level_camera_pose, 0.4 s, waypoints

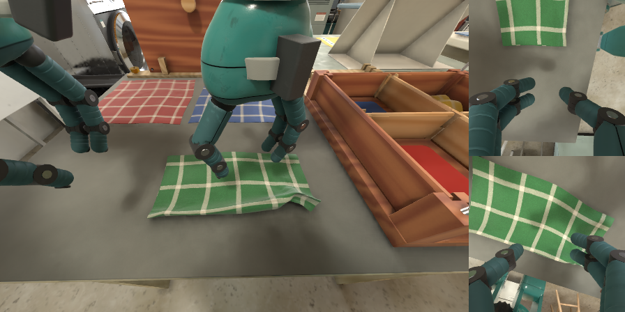R 19 152 135, 0 100 -1, 89 0 45, 59, tips 0 -39 146, 12 38 147, -12 38 147. L -174 125 112, 0 100 0, 2 0 -100, 30, tips 0 24 146, 12 -23 147, -12 -23 147. Base. Head 0 48. Camera 226, 0 74 67, 100 0 0
R505538284500600499589500545059t500500500i500500500m500500500 L456531278500600500502500400030t500500500i500500500m500500500 B500500500 E500500

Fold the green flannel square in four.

R501542286500600500598500519059 L457531278500600500501500400031m500499500
